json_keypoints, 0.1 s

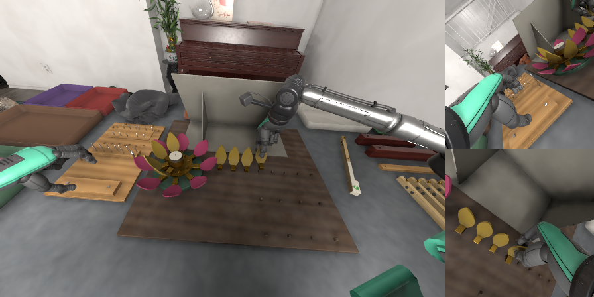R 459 -275 71, -42 15 -89, 84 -30 -45, 0, tips 14 40 124, 24 51 126, 5 53 125, -10 42 56, -22 42 51. L 491 239 96, 33 -26 -91, -71 57 -42, 58, tips 15 -10 124, 24 -84 125, 6 -83 126, -10 -41 66, -21 -39 60. Base. Camera 172 -27 431, 67 -25 -70, -29 -95 6
{"right": {"points": [509.7, -293.4, 178.1, 450.7, -272.1, 75.3, 467.5, -278.1, 66.4], "thumb": [13.8, 39.6, 123.9], "index": [24.3, 51.1, 126.0], "middle": [5.3, 53.1, 125.0], "ring": [-10.1, 42.4, 56.0], "little": [-22.0, 42.1, 50.8]}, "left": {"points": [451.1, 270.7, 204.9, 463.0, 261.6, 79.6, 518.5, 217.0, 112.7], "thumb": [15.5, -10.1, 124.2], "index": [23.5, -83.7, 125.5], "middle": [6.1, -83.4, 125.5], "ring": [-10.0, -40.6, 66.0], "little": [-21.1, -39.0, 59.9]}, "base": [0.0, 0.0, 0.000]}

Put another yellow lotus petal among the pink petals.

{"right": {"points": [504.5, -290.7, 178.7, 445.4, -269.4, 76.0, 462.3, -275.4, 67.0], "thumb": [19.8, 73.4, 105.5], "index": [18.2, 31.9, 116.9], "middle": [4.9, 36.2, 115.0], "ring": [-10.6, 41.9, 56.5], "little": [-21.6, 42.2, 50.7]}, "left": {"points": [451.1, 270.7, 204.9, 462.9, 261.7, 79.5, 518.6, 216.9, 112.7], "thumb": [15.8, -10.2, 124.3], "index": [23.5, -84.6, 125.5], "middle": [6.1, -83.6, 125.5], "ring": [-10.0, -40.9, 65.9], "little": [-21.6, -39.6, 59.2]}, "base": [0.2, 0.0, 0.000]}
